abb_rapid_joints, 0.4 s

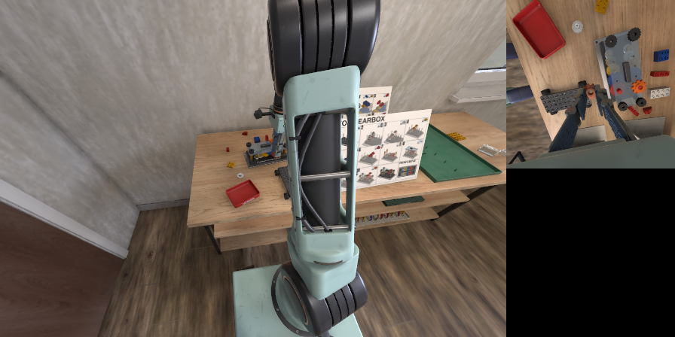R joints -16 24 -27 100 13 59 67, 512 -46 130, 1 0 -100, 99 12 1, 20. Torso joints 230. Base. Head -8 48. Camera -2 124 604, 66 -9 -74, -14 -99 0
MoveAbsJ [-15.7,24.1,-27.1,99.7,12.8,58.8,67.3], vmax, fine, tool0;
g_MoveTo 19.8;
Set_torso [229.6];
Set_base [0.0,0.0,0.0];
Set_head [-7.9,47.9];

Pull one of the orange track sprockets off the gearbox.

MoveAbsJ [-20.7,15.7,-27.6,114.6,9.4,51.8,71.3], vmax, fine, tool0;
g_MoveTo 11.0;
Set_head [-7.8,47.8];
